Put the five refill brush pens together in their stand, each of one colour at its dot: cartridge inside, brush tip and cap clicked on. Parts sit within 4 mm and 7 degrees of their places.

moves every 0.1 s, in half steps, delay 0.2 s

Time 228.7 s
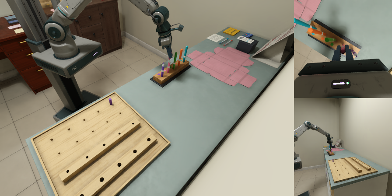C547 R536630442531595498479505402014e441536480

R499526499
R499516499
hold
R500496500
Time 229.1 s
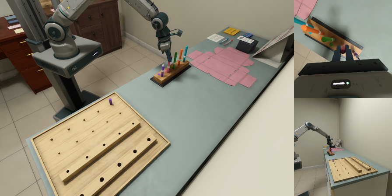C547 R536635442531595498479505402014e442538479

R501490499
R501490499
hold
R500498500
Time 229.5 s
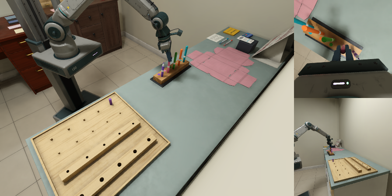C547 R536634442531595498479505402014e442538479

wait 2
R500504500
R500508500
hold
R500502500500500500516
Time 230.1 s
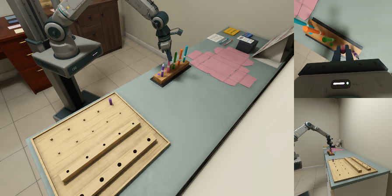C547 R536634442531595498479505402014e442538479

hold
hold
hold
hold
